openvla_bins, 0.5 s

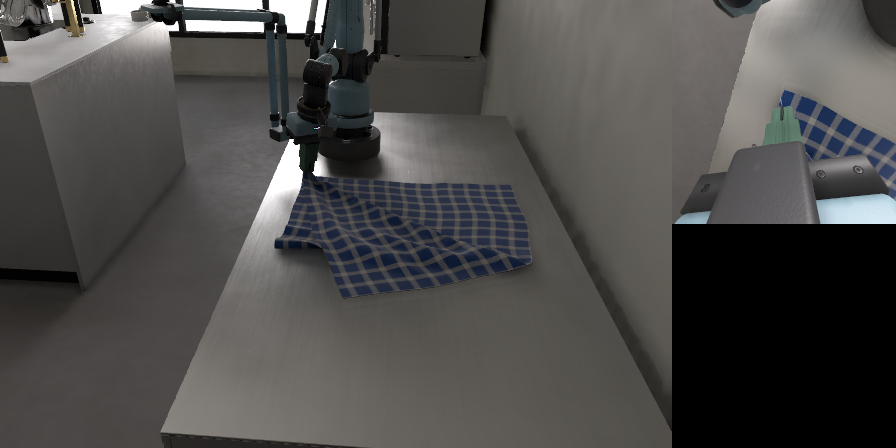R -64 -128 1242, -13 77 62, 87 -21 45, 2. Camera 540, 0 -87 -49

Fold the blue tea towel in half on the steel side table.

127 132 137 128 128 128 1
